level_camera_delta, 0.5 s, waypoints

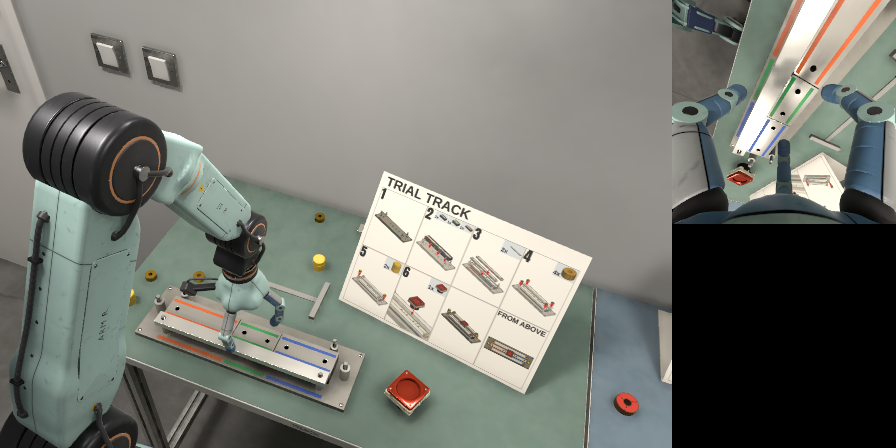R -117 905 615, 0 100 -2, 36 2 93, 92, tips 0 -54 146, 47 27 146, -47 27 146. Base. Camera 1011, 4 71 70, 100 -6 0

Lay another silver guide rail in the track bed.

R589508670502517457499t500500500i500500500m500500500 B500500500
